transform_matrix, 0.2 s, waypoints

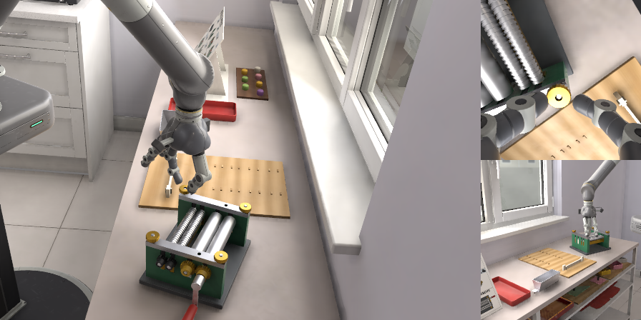R 477 237 163, 0 0 -100, -96 29 0, 26, tips 0 -26 175, 30 115 165, 0 23 177, -30 121 160. Base. Camera 961 -597 858, -32 78 -54, 89 44 10
matrix: -0.286 -0.958 -0.004 0.477 -0.958 0.286 -0.001 0.237 0.002 0.004 -1.000 0.163; gripper: 0.026; thumb: 0.000 -0.026 0.175; index: 0.030 0.115 0.165; middle: 0.000 0.023 0.177; ring: -0.030 0.121 0.160
base: 0.000 0.000 0.000

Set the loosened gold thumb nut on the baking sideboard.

matrix: -0.297 -0.955 0.000 0.477 -0.955 0.297 -0.001 0.237 0.001 0.000 -1.000 0.162; gripper: 0.039; thumb: 0.000 -0.032 0.176; index: 0.030 0.125 0.157; middle: 0.000 0.030 0.178; ring: -0.030 0.124 0.157
